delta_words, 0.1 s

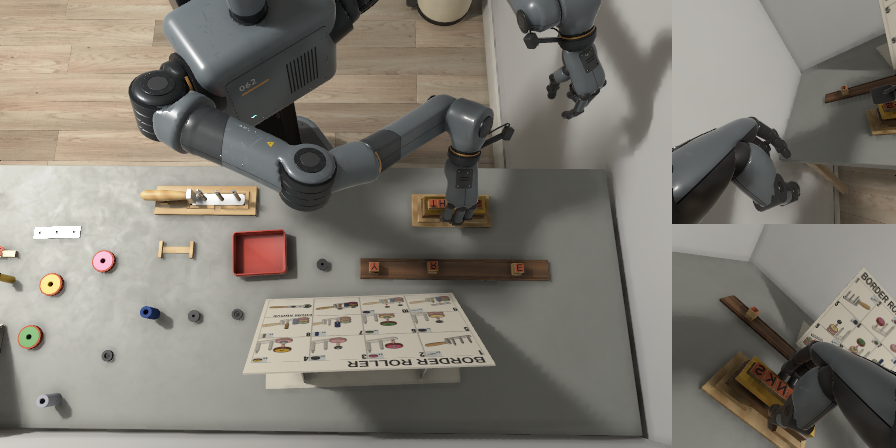R 263 1052 329, -5 100 -1, 2 -1 -100, 34, tips 17 23 123, 26 74 124, 6 74 124, -15 73 121. L 467 927 512, 0 100 -2, -60 2 80, 19, tips 17 -22 124, 26 -71 125, 6 -44 75, -13 -40 66. Base. Camera 1107, -1 97 26, 100 1 0

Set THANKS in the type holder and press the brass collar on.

R down 7 tipaway 0 close 15t502529491i499483496m500491497r500497499 L right 0 close 1t500500500i500500500m500500499r500500500 B500500500
